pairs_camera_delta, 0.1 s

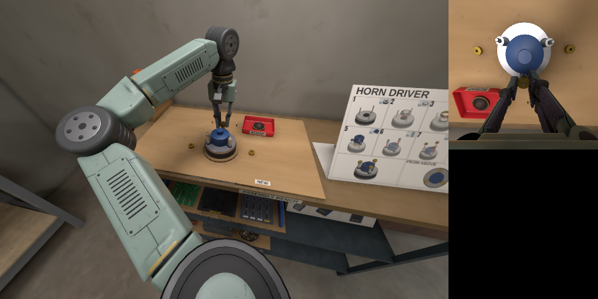R -5 -105 566, 0 71 70, -98 -12 13, 20. Base. Camera 437, 0 -71 -70

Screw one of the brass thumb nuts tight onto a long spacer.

position x=-1 y=-1 z=+1 rotation rx=+0.3 ry=+8.7 rz=+8.6 grip=+14 | base forward=+0 left=+0 turn_left=+0.0
